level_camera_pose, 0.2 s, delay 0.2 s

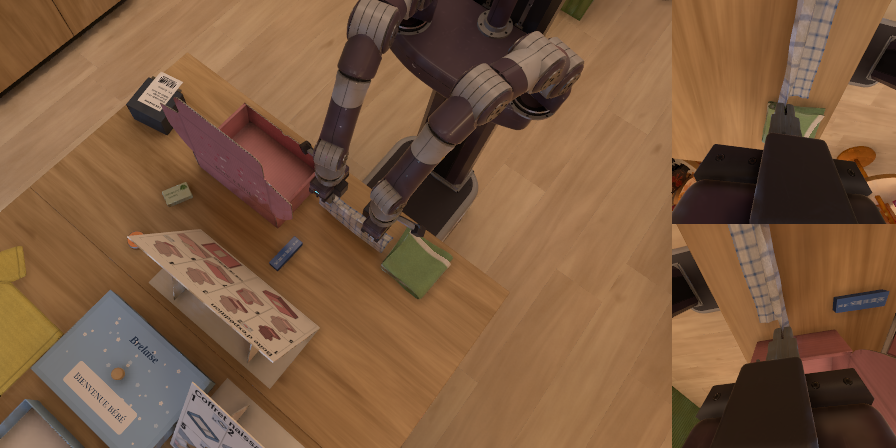R 26 1229 559, 0 100 0, -63 0 -78, 2. L 149 1228 460, 0 100 0, 63 0 78, 2. Base. Camera 1355, 3 93 37, 100 -4 0
R507807390500600500437500422002 L537807365500600500563500578002 B500500500

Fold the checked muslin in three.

R507811390500600500437500422000 L537811365500600500563500578000
